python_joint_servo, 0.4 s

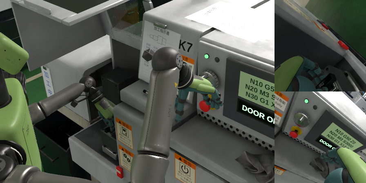R joints 91 31 -52 93 71 -98 30, 580 -117 1274, 0 0 -100, 92 40 0, 96, tips 15 -12 123, 21 106 124, 4 106 125, -13 107 122, -28 104 102. L joints -12 34 29 99 70 -83 -79, 391 471 819, 17 11 -98, -53 85 0, 10, tips 16 -34 124, 24 -60 125, 7 -60 125, -10 -43 56, -22 -42 51. Camera 278 -991 1934, 14 83 -54, 98 -20 -6
right.servo_j([1.596, 0.542, -0.902, 1.616, 1.237, -1.713, 0.525])
right.gripper.move(0.096)
right.move_thumb(0.015, -0.012, 0.123)
right.move_index(0.021, 0.106, 0.124)
right.move_middle(0.004, 0.106, 0.125)
right.move_ring(-0.013, 0.107, 0.122)
right.move_little(-0.028, 0.104, 0.102)
left.servo_j([-0.205, 0.598, 0.509, 1.722, 1.221, -1.447, -1.380])
left.gripper.move(0.010)
left.move_thumb(0.016, -0.034, 0.124)
left.move_index(0.024, -0.060, 0.125)
left.move_middle(0.007, -0.060, 0.125)
left.move_ring(-0.010, -0.043, 0.056)
left.move_little(-0.022, -0.042, 0.051)

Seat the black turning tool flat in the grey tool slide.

left.servo_j([-0.207, 0.590, 0.502, 1.706, 1.215, -1.430, -1.400])
left.gripper.move(0.000)
left.move_thumb(0.017, -0.057, 0.115)
left.move_index(0.022, -0.049, 0.121)
left.move_middle(0.006, -0.049, 0.120)
left.move_little(-0.021, -0.041, 0.052)
